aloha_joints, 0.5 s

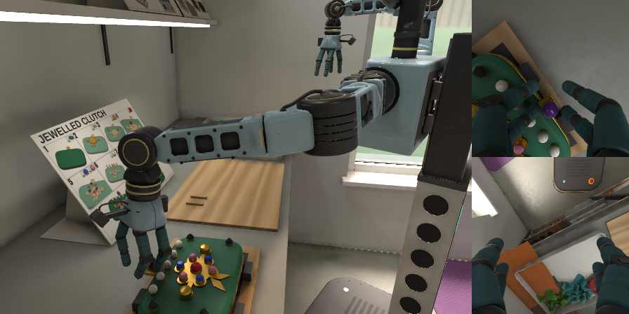R joints -1 141 24 114 -36 85 123, 365 -247 327, 0 0 -100, 0 100 0, 112, tips 19 -66 131, 19 66 131, -19 66 131, -19 -66 131. L joints 84 103 -94 72 -92 77 -36, 279 722 72, 1 14 -99, 99 -11 0, 28, tips 19 22 131, 19 -22 131, -19 -22 131, -19 22 131. Torso joints 626. Base. Camera -167 1001 476, 58 -73 -36, -78 -62 0
[1.468, 1.805, -1.639, 1.263, -1.612, 1.336, -0.636, 0.25, 0.019, 0.022, 0.131, 0.019, -0.022, 0.131, -0.019, -0.022, 0.131, -0.019, 0.022, 0.131, -0.015, 2.453, 0.416, 1.989, -0.629, 1.479, 2.148, 1.00, 0.019, -0.066, 0.131, 0.019, 0.066, 0.131, -0.019, 0.066, 0.131, -0.019, -0.066, 0.131, 0.626, 0.000, 0.000, 0.000]

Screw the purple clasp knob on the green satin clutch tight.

[1.476, 1.802, -1.642, 1.260, -1.622, 1.347, -0.592, 0.16, 0.019, 0.017, 0.131, 0.019, -0.017, 0.131, -0.019, -0.017, 0.131, -0.019, 0.017, 0.131, -0.015, 2.453, 0.417, 1.987, -0.628, 1.481, 2.147, 1.00, 0.019, -0.066, 0.131, 0.019, 0.066, 0.131, -0.019, 0.066, 0.131, -0.019, -0.066, 0.131, 0.625, 0.000, 0.000, 0.000]
